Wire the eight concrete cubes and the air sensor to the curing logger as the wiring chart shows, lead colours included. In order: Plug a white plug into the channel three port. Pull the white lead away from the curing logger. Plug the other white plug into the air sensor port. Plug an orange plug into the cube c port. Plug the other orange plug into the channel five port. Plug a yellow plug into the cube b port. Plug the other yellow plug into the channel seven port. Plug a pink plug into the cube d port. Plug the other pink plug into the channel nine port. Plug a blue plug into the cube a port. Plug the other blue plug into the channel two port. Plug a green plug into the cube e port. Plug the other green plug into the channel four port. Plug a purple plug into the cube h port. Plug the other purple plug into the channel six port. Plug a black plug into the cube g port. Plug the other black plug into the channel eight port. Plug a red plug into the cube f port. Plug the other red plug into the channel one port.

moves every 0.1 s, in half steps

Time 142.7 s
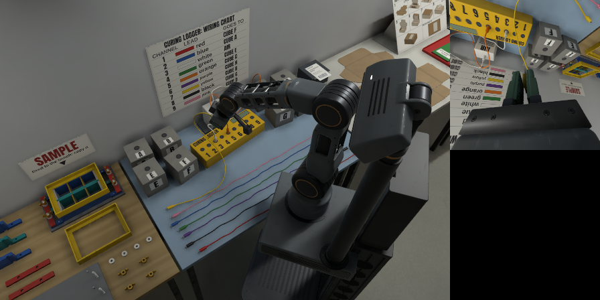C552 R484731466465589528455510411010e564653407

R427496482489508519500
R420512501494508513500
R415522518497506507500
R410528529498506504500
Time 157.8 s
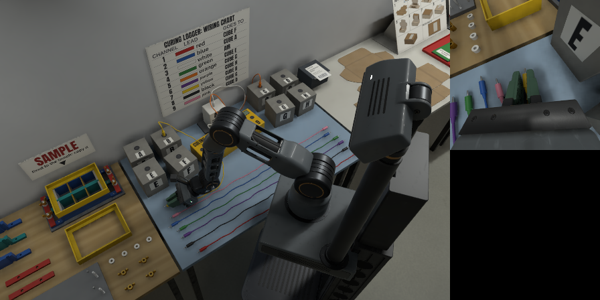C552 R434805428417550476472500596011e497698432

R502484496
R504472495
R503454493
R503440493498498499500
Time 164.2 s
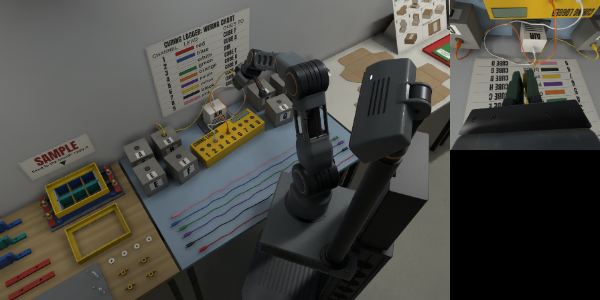C552 R507743527462587532436501423011e552661440

R516594483
R514594480
R512594479
R509590480
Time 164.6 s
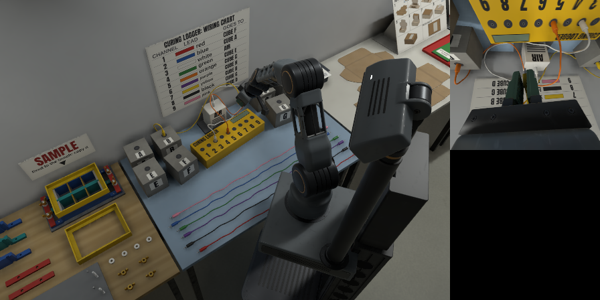C552 R510763523462587532436501423011e550665446

R507584481
R504576486
R502562490
R502548496
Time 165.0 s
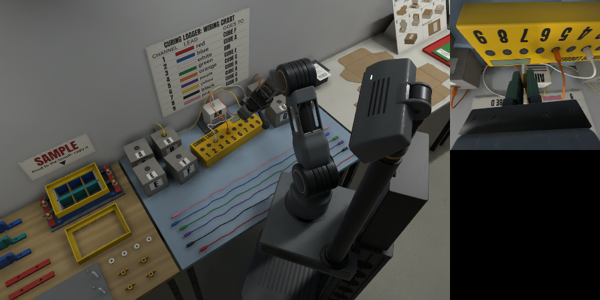C552 R511780520462587532436501423011e547670454

R501532498
R501522498
R500512500
hold
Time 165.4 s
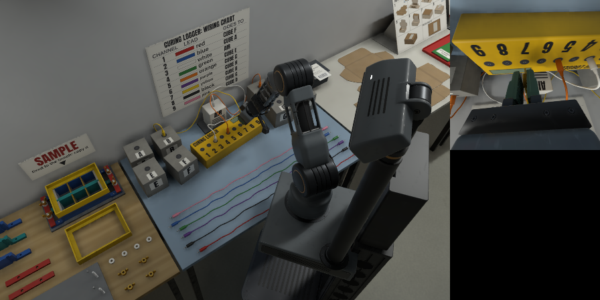C552 R511785520462587532436501423011e546673457

R500502500
hold
hold
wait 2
R500502500
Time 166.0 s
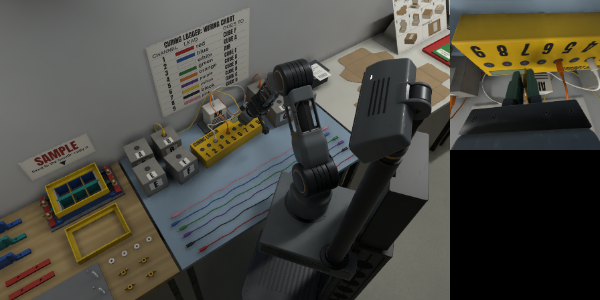C552 R511785520462587532436501423011e546673457

R500504500
R500508500
R500510500501500498500
R498512499
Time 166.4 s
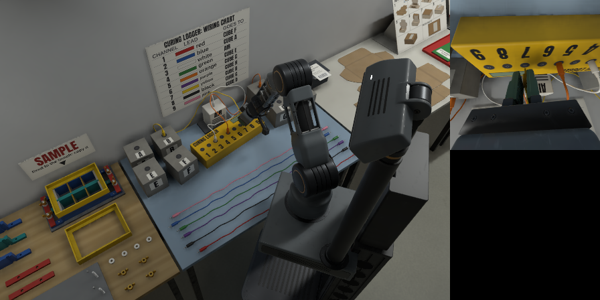C552 R511787520463587533436501423011e546674458

R498512499
R500510500
R500508500
R500508500
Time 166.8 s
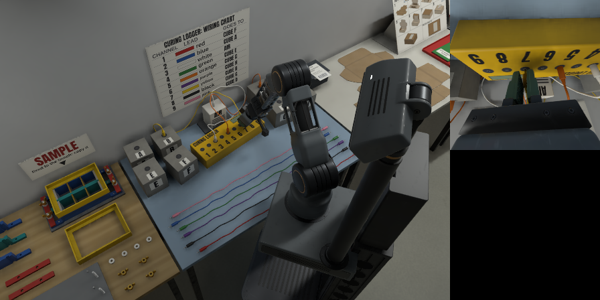C552 R511789520463587533436502423011e545675459

hold
R500504500
R500504500
hold
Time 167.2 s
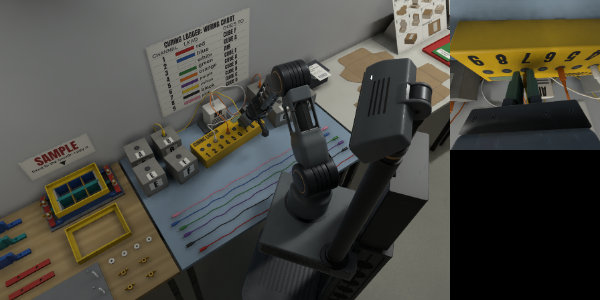C552 R511789520463587533436502423011e545675459

hold
hold
hold
R500504500
R500508500
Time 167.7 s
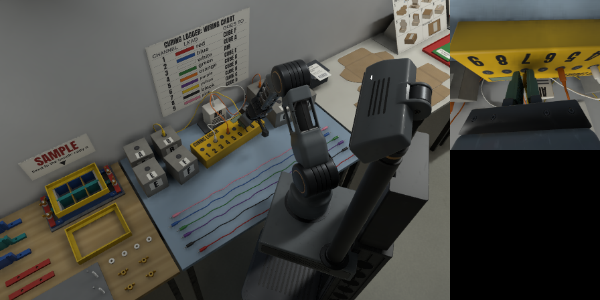C552 R511790520463587533436502423011e545676459

R500510500
R500512500
R500516500
R500518500
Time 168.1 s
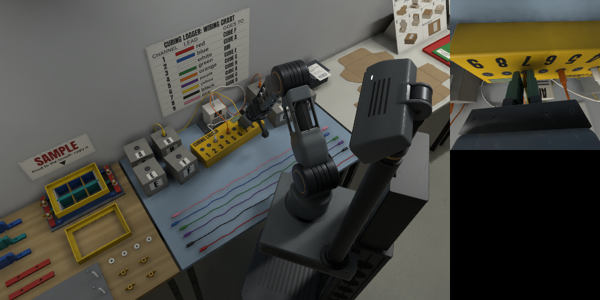C552 R511791520462586533436502423011e545676460

R500518500
R500514500
R500514500
hold
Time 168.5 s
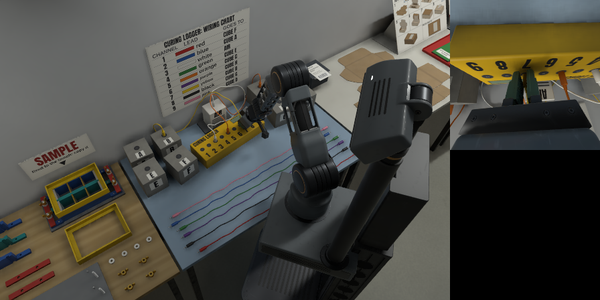C552 R511792520462586533436502423011e545677461

hold
R500510500
R501506498
R501502498
